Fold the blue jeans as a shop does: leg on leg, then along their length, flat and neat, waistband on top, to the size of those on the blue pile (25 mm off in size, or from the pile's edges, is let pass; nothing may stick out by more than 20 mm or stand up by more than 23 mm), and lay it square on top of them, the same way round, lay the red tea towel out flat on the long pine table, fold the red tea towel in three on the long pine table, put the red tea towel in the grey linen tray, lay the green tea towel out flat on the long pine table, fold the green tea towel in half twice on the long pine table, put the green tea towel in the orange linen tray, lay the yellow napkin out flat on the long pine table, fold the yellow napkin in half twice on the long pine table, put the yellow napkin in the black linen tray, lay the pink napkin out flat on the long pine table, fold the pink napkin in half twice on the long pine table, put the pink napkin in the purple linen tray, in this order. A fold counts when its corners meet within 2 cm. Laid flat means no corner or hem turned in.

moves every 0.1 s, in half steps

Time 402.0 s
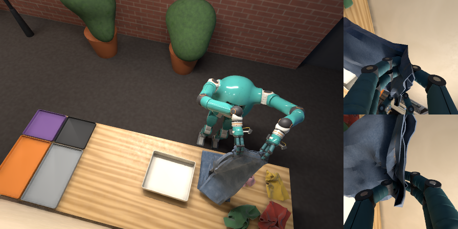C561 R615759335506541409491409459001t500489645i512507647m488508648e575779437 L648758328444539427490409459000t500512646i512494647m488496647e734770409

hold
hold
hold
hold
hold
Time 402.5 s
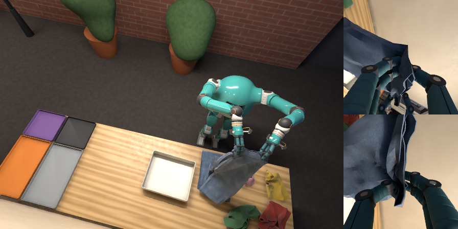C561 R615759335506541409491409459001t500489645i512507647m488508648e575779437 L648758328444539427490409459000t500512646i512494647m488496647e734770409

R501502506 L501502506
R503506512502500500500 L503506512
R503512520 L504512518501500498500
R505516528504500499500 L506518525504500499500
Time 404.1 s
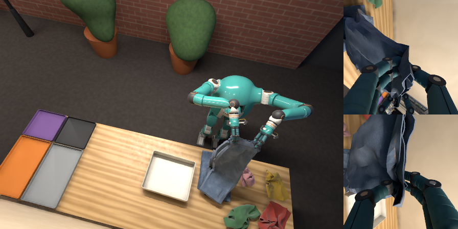C561 R620780361507553416487417446001t500489645i512507647m488508648e559784444 L653780353446551433488417446000t500512646i512495647m488496647e752771415

R508530535508500498500 L508530535506500499500
R509530537506500499500 L507530537506502499500
R509528537506500499500 L505530538506502499500e515498511
R507528537506500499500 L505528536508500498500
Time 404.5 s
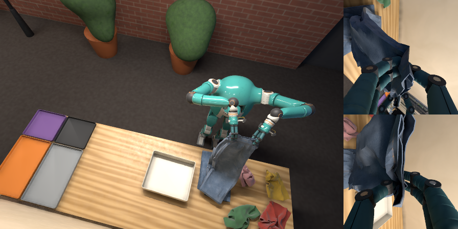C561 R621787369507557418486419443001t500489645i512507647m488508648e557786446 L655787361446554435487419443000t500512646i512495647m488496647e756771417

R505528538506500499500 L506528535
R505530536508500498500 L507530537505500497500
R504528534508500498500 L509530537508500498500
R506528534506498499500 L508530535508500498500
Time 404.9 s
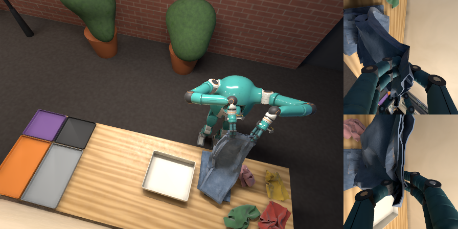C561 R622794376508560421485422439001t500489645i512507647m488508647e554787447 L656793369447558438486422439000t500512646i512495647m488496647e759772419

R507530537506498499500 L508532533506500499500
R507528537506500499500 L506532534506500499500
R506524534506502499500 L505526530506500499500
R505522528506500499500 L505520521
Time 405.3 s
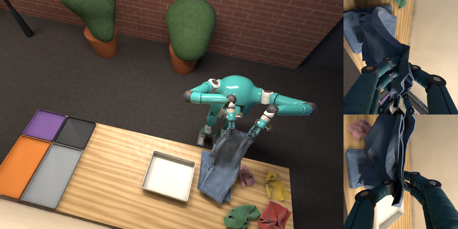C561 R624800384509563423485425436001t500489645i512507647m488508647e552788449 L657799375448561440486424436000t500512646i512494647m488496647e761773420

R502516518 L506516515504502499500
R501510512502500500500 L505512513
R501504506502500500500
L501500504
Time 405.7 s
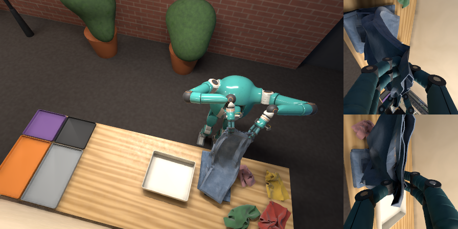C561 R624802386509565424485426435001t500489645i512507647m488507647e551789449 L658802378447562441485425435000t500512646i512494647m488496647e763773420

hold
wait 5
E500506
E500524
E500542
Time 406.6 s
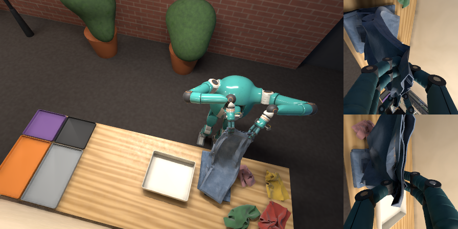C561 R624802386509565424485426435001t500489645i512507647m488507647e551789449 L658802378447562441485425435000t500512646i512494647m488496647e763773420

E500548
E500535
hold
hold
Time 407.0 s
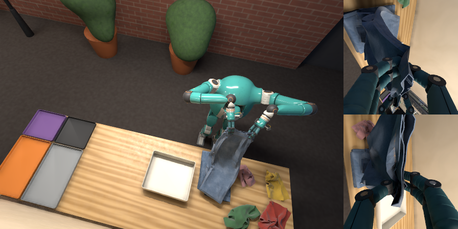C561 R624802386509565424485426435001t500489645i512507647m488507647e551789449 L658802378447562441485425435000t500512646i512494647m488496647e763773420

hold
hold
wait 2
R501504504 L501504504
R500512508502500500500 L502512510502500500500
